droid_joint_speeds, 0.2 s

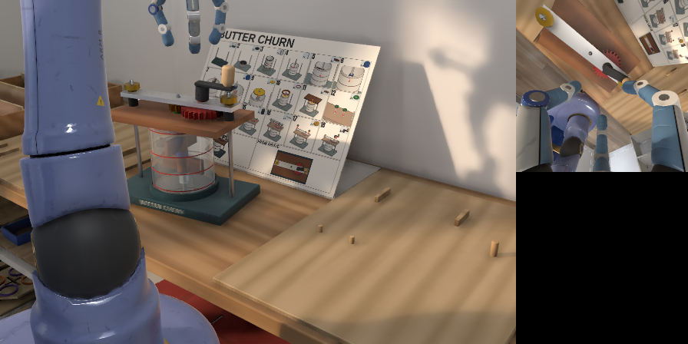R joints -63 16 -45 72 12 97 90, 433 210 308, 0 0 -100, 34 -94 0, 69, tips 0 -43 147, 37 21 146, -36 21 147. Torso joints 469. Base. Camera -228 -477 475, 71 59 -39, 64 -77 -1

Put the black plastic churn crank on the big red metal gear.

[-0.28, -0.48, 0.01, 0.32, -0.35, 0.02, 0.12, 0.45, 0.000, -0.013, 0.000, 0.012, 0.004, 0.000, -0.011, 0.007, 0.000, 0.000, 0.000, 0.000, 0.00]
